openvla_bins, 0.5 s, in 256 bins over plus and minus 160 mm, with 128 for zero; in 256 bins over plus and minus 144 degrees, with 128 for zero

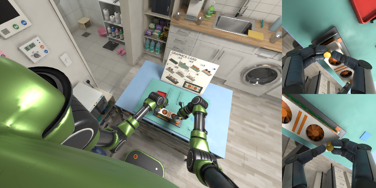R 301 192 914, 0 53 85, 97 -20 12, 11, tips 0 -16 128, 12 13 130, -12 12 130. L 157 124 958, 0 53 85, 91 -35 22, 11, tips 0 13 128, 12 -13 130, -12 -15 130. Base. Camera 956, 0 -53 -85

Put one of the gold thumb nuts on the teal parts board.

129 126 129 128 157 174 24 128 129 127 128 128 128 128 128 128 128 131 126 128 157 174 27 128 128 128 128 128 128 128 129 128 128 128 128
